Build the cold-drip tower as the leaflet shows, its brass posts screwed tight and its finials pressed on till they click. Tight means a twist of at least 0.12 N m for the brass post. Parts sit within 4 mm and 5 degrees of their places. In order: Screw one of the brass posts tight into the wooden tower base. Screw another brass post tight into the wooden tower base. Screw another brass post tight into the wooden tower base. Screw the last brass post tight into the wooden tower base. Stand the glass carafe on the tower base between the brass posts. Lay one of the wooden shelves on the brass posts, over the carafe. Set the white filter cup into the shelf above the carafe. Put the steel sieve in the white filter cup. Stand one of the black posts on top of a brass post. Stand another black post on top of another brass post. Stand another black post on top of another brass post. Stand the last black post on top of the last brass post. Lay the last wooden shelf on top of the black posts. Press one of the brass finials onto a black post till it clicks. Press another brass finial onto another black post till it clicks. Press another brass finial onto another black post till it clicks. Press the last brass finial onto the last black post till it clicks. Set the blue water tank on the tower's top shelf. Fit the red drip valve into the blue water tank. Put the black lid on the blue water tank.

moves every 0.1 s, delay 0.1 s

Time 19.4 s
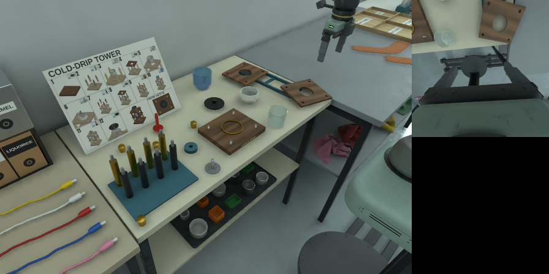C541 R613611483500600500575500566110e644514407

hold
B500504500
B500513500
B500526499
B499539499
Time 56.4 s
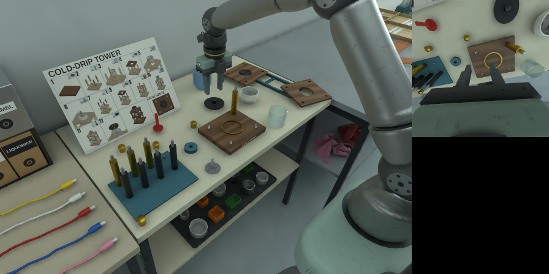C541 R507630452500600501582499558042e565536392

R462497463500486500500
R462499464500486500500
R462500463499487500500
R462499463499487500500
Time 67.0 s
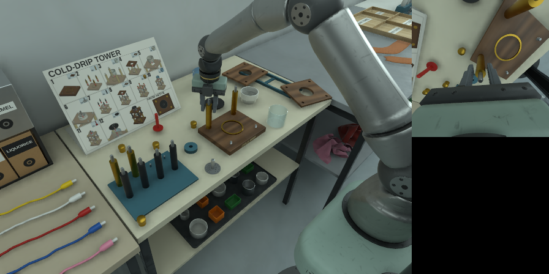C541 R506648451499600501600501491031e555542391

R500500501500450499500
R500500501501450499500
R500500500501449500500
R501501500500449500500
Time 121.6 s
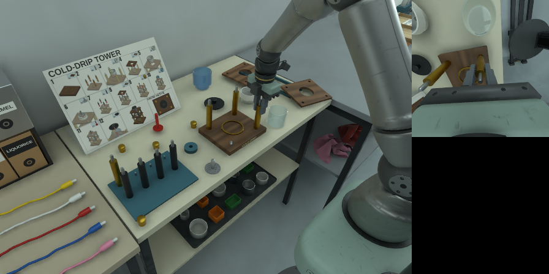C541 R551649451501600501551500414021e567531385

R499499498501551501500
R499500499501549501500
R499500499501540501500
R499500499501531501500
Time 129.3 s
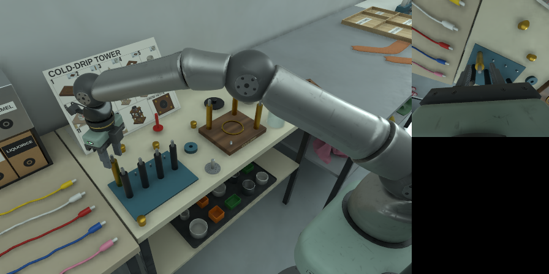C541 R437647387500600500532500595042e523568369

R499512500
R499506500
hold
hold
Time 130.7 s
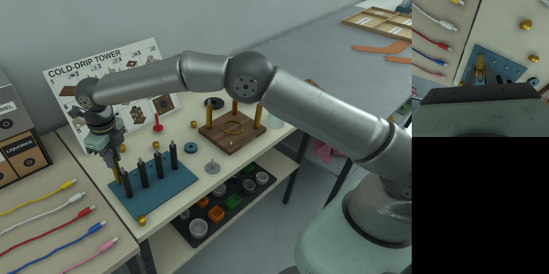C541 R438647387500600500532500595021e523568369

R524476531500505500500
R530486538500506500500
R531493541500507500500
R532495541500508500500
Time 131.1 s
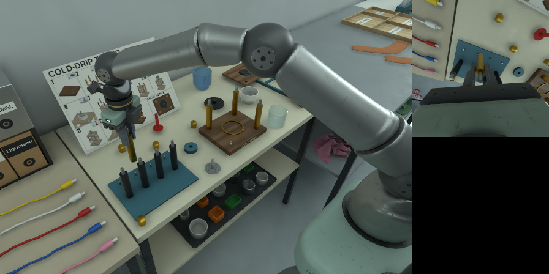C541 R449638401500600500540500592021e531557374

R534495540500508500500
R538494538500507499500
R541495535500507499500
R544496532500508500500
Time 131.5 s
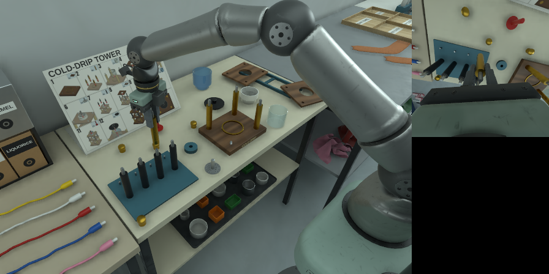C541 R465636419500600500550500586021e540549381

R547496526500508500500
R550496518500508500500
R551498510500508500500
R551500505500508499500
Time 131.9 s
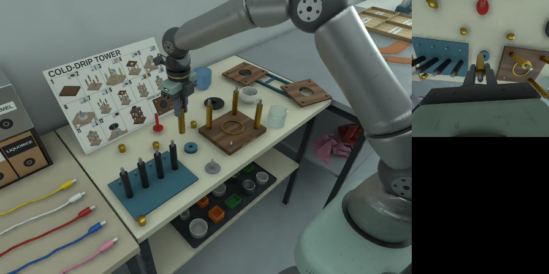C541 R486635429499600500561500579021e553539384

R552501503500508499500
R553502502500507500500
R552504501500507500500
R548508500499507499500
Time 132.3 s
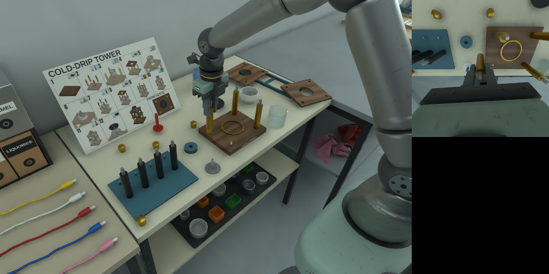C541 R509636430499600501570500572021e566529381

R538514499499505499500
R527517498500504500500
R514515498
R505510499
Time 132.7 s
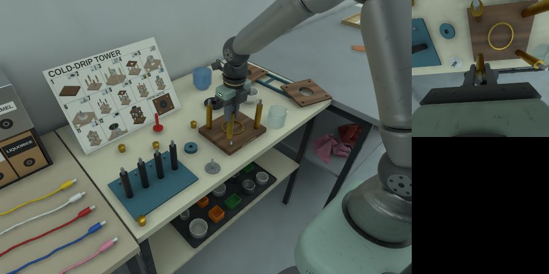C541 R525642430500600500575500566021e573525380

R501506500
R501502500
hold
hold
hold
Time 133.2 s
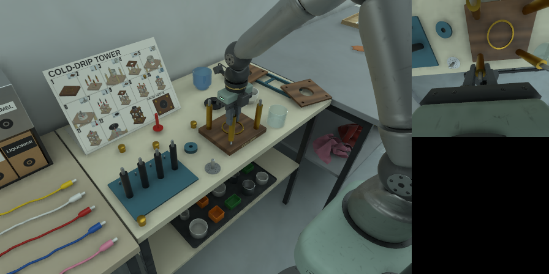C541 R525644430500600500575500566021e572526381

R500500500
R501502498
R502504498
R500504499
R500505500
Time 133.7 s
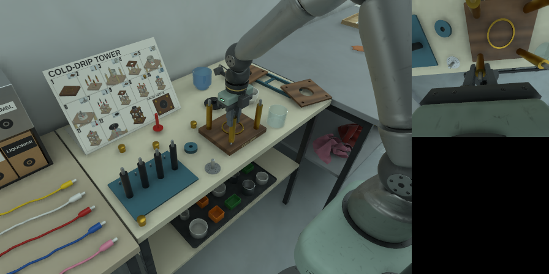C541 R526645429500600500575500566021e572526381

R500505500
R500505500
R500505500
R500505500
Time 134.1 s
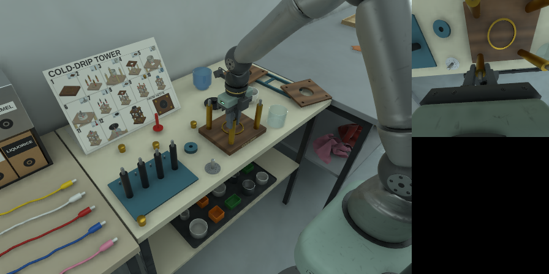C541 R526648429500600500575500566021e571527382

R500505499
R501505499
R500500500
hold
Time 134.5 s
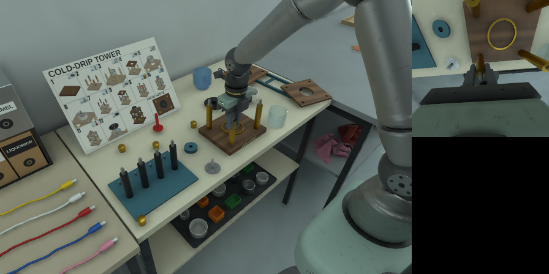C541 R526648429500600500575500566021e571527382

hold
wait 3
R500500499500521500505
R500500499500542500500
R500500499500548500500
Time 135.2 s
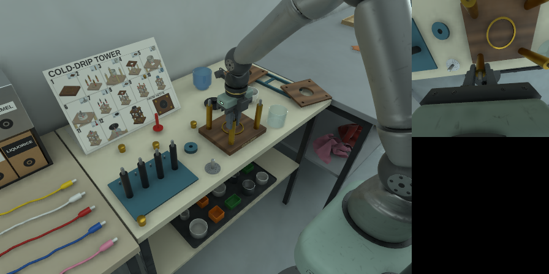C541 R526648429500600500583500556021e570527381

R501500499500548500500
R501500500500549500500
R500500500500549500500
R500500500500549500500
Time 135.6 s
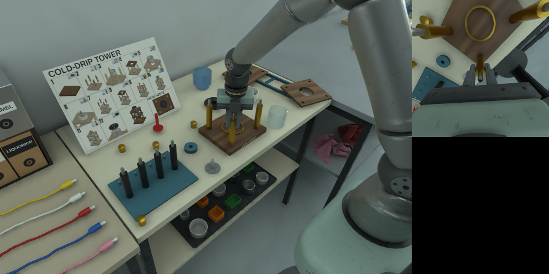C541 R525648429500600500599500485021e566527377

R500499499500549500500
R500499499500549500500
R501499499500548500500
R501500499500548500500
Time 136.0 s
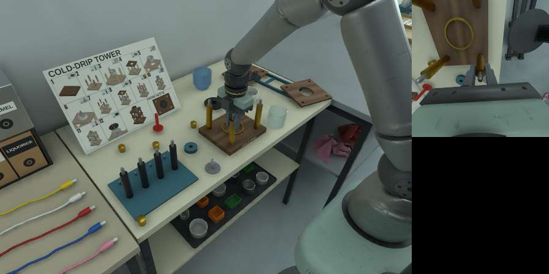C541 R525648428500600500562500421021e561528373

R501500499500549500500
R501500499500548500500
R500500499500546500500
R500500499500533500500
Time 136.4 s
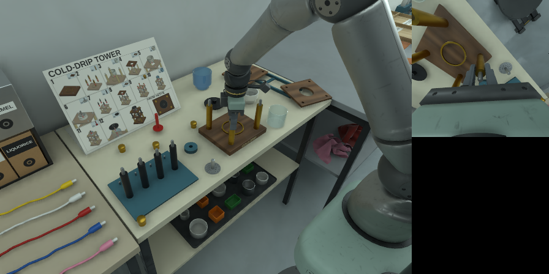C541 R525648429500600500492500400021e556530368

R500500499500518500515
R501500499500507500510
R500500500500498500500
R500500501500478500500
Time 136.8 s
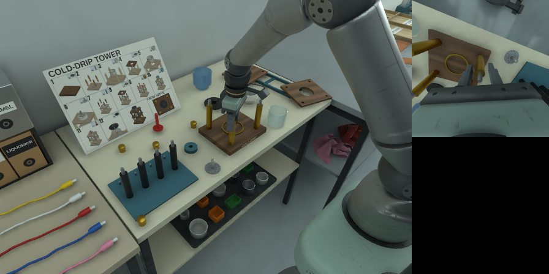C541 R525648428500600500460500409032e553531366

R500500500500459500500
R501500500500451500500
R501500500500449500500
R500500500500449500500
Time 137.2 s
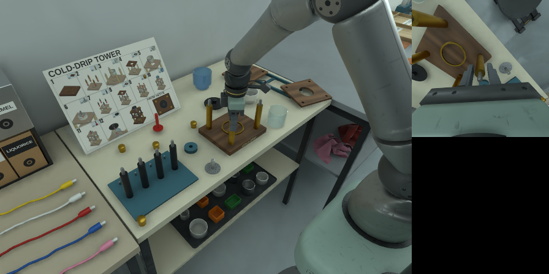C541 R525648428500600500510500401031e557529369

R500500500500449500500
R500500500500449500500
R500500501500449500500
R500500501500450500500
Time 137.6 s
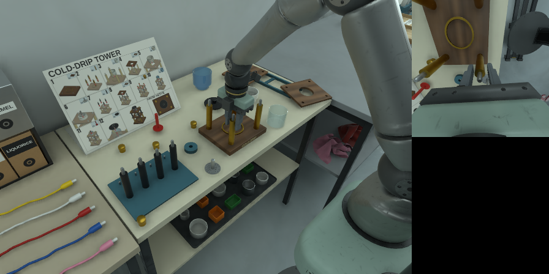C541 R525648428500600500578500437031e562528374

R500500500500450500500
R500500500500449500500
R500500500500449500500
R500500500500449500500
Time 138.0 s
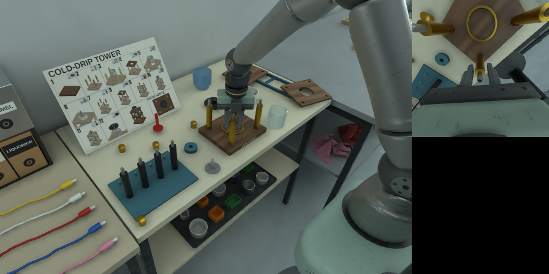C541 R526648429500600500599500510031e567527378

R500500499500449500500
R500500499500450500500
R500500499500450500500
R500500500500449499500
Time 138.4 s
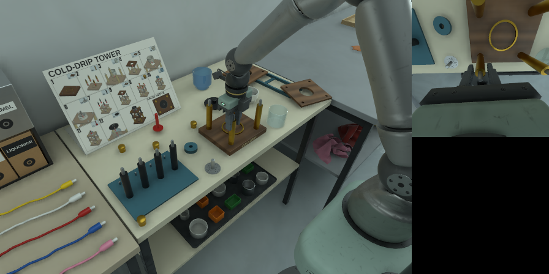C541 R526648429500600500563500577031e572527383

R500501500500449499500
R500500500500449500500
R501500500500449500500
R500500500500450500500
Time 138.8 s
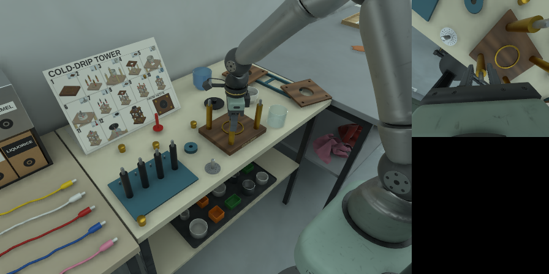C541 R525648429500600500490500599031e576527387

R499500500500450500500
R500500500500449500500
R501500500500449500500
R501500500500449500500
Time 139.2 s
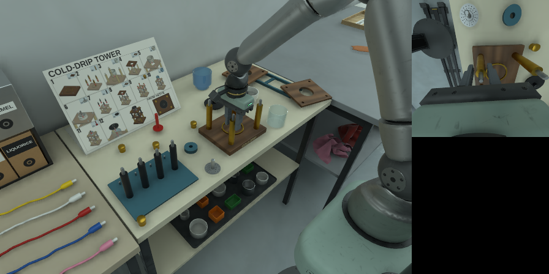C541 R525648429500600500423500563031e581529392

R500500500500450500500
R500501500500450500500
R500500500500453500500
R500500500500471500500
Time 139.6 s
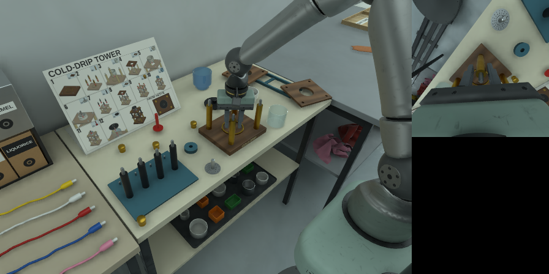C541 R525648429500600500400500490031e586531397

R500500500500490500500
hold
R500500500
R500500500500501500486
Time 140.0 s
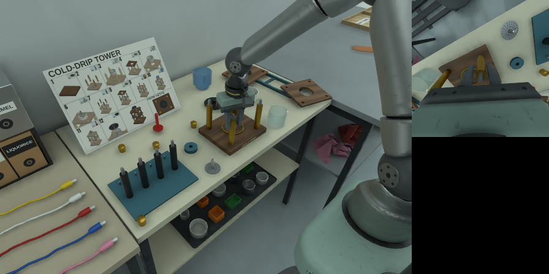C541 R525648429500600500406500465031e588531399

hold
R500500500
hold
R500500500500504500500
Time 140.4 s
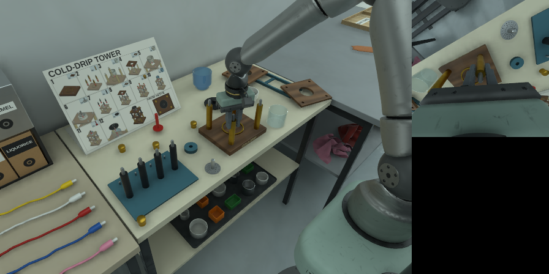C541 R525648429500600500406500465022e588531399

R500500500500523500494
R500501500500543500500
R500500500500552500500
R501500500500554500500
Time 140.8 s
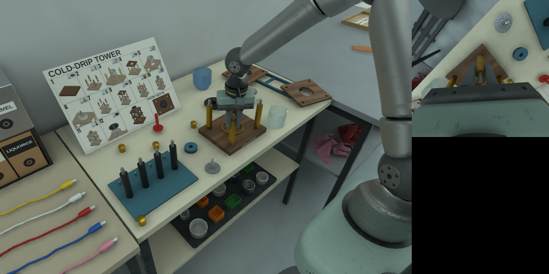C541 R525648429500600500400500499021e586530397

R501500500500554500500
R501500500500554500500
R501500500500554500500
R501500500500554500500
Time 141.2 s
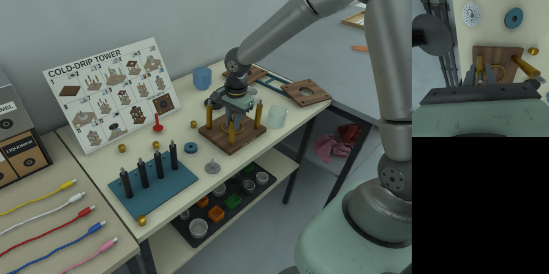C541 R525648429500600500440500580021e579528390

R501500500500554500500
R501500500500554500500
R501500499500554500500
R502500499500554500500
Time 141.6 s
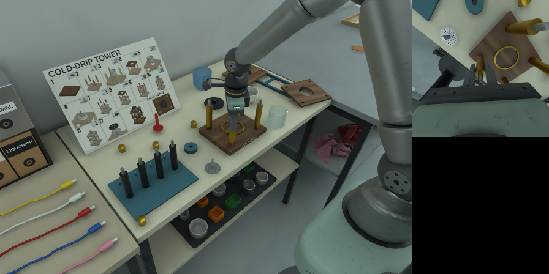C541 R525648429500600500518500598021e574527385

R502500499500554500500
R502500499500554500500
R502500498500554500500
R501500498500553500500
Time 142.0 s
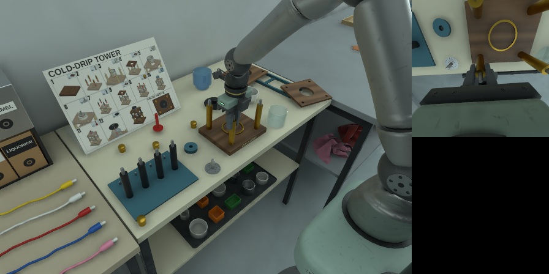C541 R525648429500600500579500561021e570527382

R501500498500553500500
R501500498500554500500
R501500498500554500500
R500500498500554500500
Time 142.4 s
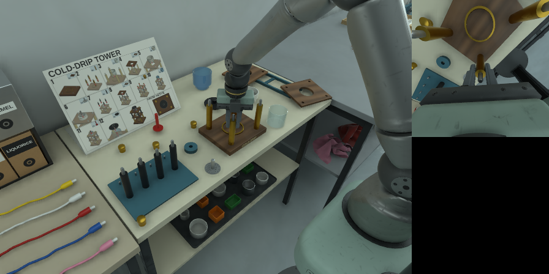C541 R525648429500600500599500483021e565527377

R500500498500554500500
R500500498500553500500
R500500499500553500500
R500500499500554500500
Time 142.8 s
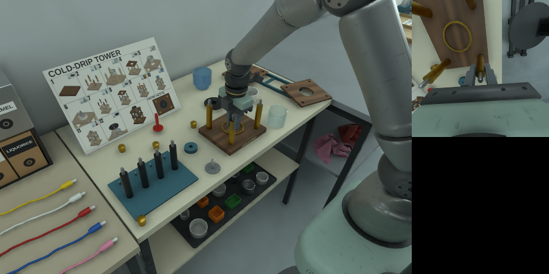C541 R525648429500600500545500411021e559529371

R499500499500554500500
R499500499500551500500
R499500499500536500500
R499500499500518500514
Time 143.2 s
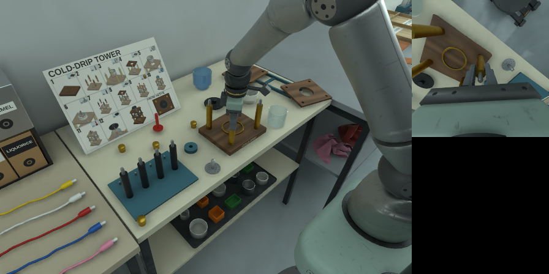C541 R525648429500600500476500403021e554530367

R499500499500507500510
hold
hold
R500501501500496500500
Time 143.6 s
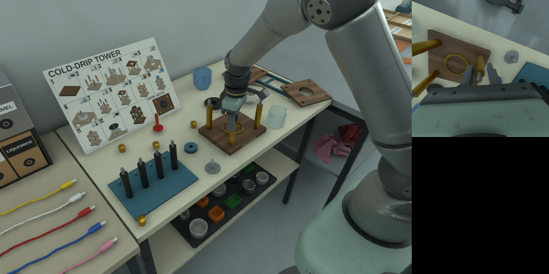C541 R524648428500600500459500409031e553531366

R500501500500478500500
R501500500500459500500
R501499500500451500500
R500499500500449500500
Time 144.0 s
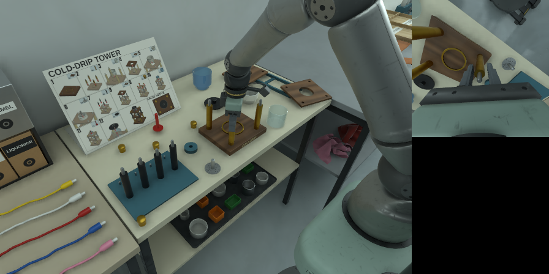C541 R525649428500600500491500400031e555530368

R500500500500449500500
R500500500500449500500
R500500500500450500500
R500500500500450500500
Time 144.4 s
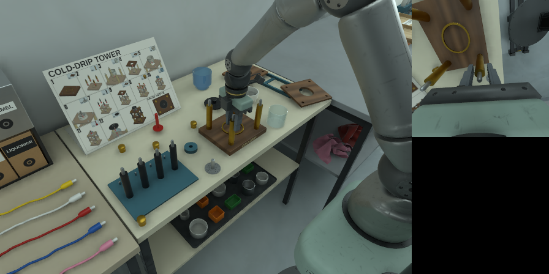C541 R525648428500600500564500424031e561528373

R500500500500449500500
R500500500500449500500
R500500500500449500500
R500500500500450500500
